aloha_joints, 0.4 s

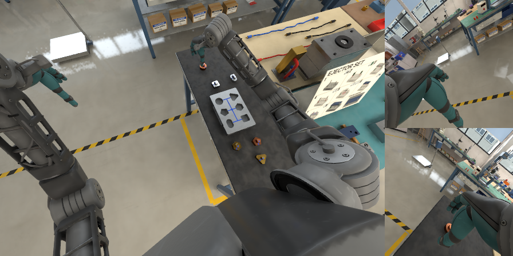R joints 34 40 -17 95 32 -83 24, 629 -377 171, 0 0 -100, 99 -16 0, 69, tips 15 4 124, 24 88 125, 6 89 125, -10 40 66. L joints 56 8 -19 92 14 -107 20, 642 154 327, 0 0 -100, -100 0 0, 96, tips 15 12 123, 21 -106 124, 4 -106 125, -13 -107 122. Torso joints 400. Base. Camera 202 -31 685, 25 -18 -95, -59 -81 0
[0.973, 0.134, -0.336, 1.610, 0.239, -1.874, 0.355, 1.00, 0.015, 0.012, 0.123, 0.021, -0.106, 0.124, 0.004, -0.106, 0.125, -0.013, -0.107, 0.122, 0.602, 0.702, -0.293, 1.651, 0.567, -1.440, 0.424, 0.72, 0.015, 0.004, 0.124, 0.024, 0.088, 0.125, 0.006, 0.089, 0.125, -0.010, 0.040, 0.066, 0.400, 0.000, 0.000, 0.000]

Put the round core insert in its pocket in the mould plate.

[0.974, 0.134, -0.336, 1.609, 0.239, -1.873, 0.355, 1.00, 0.015, 0.012, 0.123, 0.021, -0.106, 0.124, 0.004, -0.106, 0.125, -0.013, -0.107, 0.122, 0.630, 0.687, -0.290, 1.437, 0.531, -1.308, 0.383, 0.57, 0.015, 0.012, 0.124, 0.024, 0.081, 0.125, 0.006, 0.081, 0.125, -0.011, 0.040, 0.066, 0.400, 0.000, 0.000, 0.000]
